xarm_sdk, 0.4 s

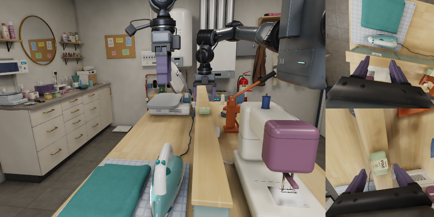R 334 -321 242, 0 0 -100, -100 0 0, 77. L 459 107 391, 0 0 -100, 0 -100 0, 56. Base. Camera 367 678 452, 17 -95 -25, -99 -17 -3
right.set_servo_cartesian([334.1, -320.5, 241.9, 179.9, 0.1, -89.9])
right.set_gripper_position(694)
left.set_servo_cartesian([459.4, 107.2, 391.4, -179.9, 0.1, 0.1])
left.set_gripper_position(506)
base.move(0.0, 0.0, 0.0)

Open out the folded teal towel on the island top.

right.set_servo_cartesian([362.4, -311.9, 244.8, 179.8, 0.2, -78.7])
left.set_servo_cartesian([489.5, 66.5, 391.5, -179.9, -0.2, 0.0])
base.move(0.0, 0.1, 0.0)
